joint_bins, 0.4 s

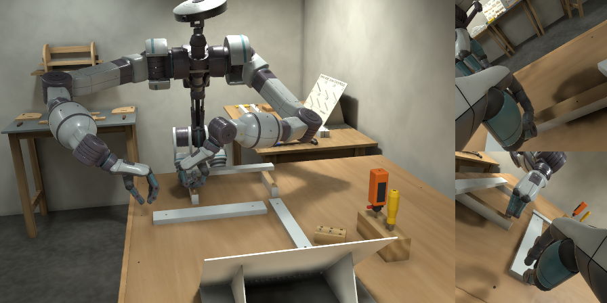R joints 110 55 -103 81 141 -58 -87, 739 -271 879, 0 20 -98, 0 98 20, 8, tips 22 44 154, 30 73 155, 6 72 154. L joints 80 28 -67 103 72 -65 -19, 630 -95 851, 0 0 -100, -12 99 0, 0, tips 23 -50 132, 28 -64 134, 9 -56 79. Torso joints 453. Base. Camera 2153 -198 1496, -94 15 -31, 16 99 -3

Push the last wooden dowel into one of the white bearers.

128 128 128 128 128 128 128 17 128 128 128 128 128 128 128 128 128 126 128 127 126 127 130 125 0 128 128 128 128 128 128 128 128 128 128 128 128 128
